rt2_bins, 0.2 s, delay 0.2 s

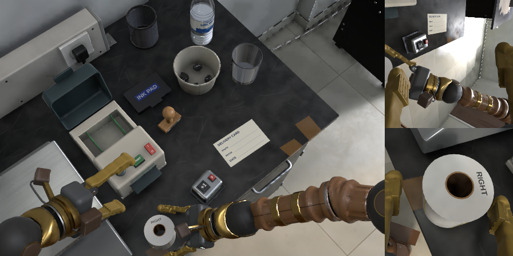R 320 249 43, -12 79 -61, 99 14 -1, 100. L 362 321 263, 64 -54 -54, 55 -18 82, 100. Camera 148 167 1017, 41 4 -91, 10 -99 0

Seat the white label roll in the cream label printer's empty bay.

0 128 129 128 128 128 128 0 128 128 128 128 128 128 0
